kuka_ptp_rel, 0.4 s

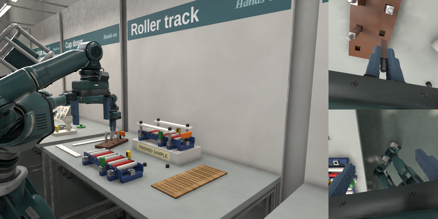R joints 140 69 -106 104 -64 115 -95, 358 -360 340, 0 0 -100, -73 -68 0, 110. L joints 102 78 -102 90 -88 90 -114, 431 487 123, 1 1 -100, 81 -59 0, 11. Torso joints 401. Base. Camera 415 -1147 468, 22 97 -13, 97 -22 1

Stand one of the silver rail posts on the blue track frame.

R: PTP_REL {A1 0.06, A2 -0.08, A3 0.03, A4 -0.04, A5 0.07, A6 0.06, A7 0.06}
L: PTP_REL {A1 5.02, A2 -4.72, A3 -1.72, A4 11.23, A5 3.17, A6 1.68, A7 12.07}
L: GRIP(0.0)
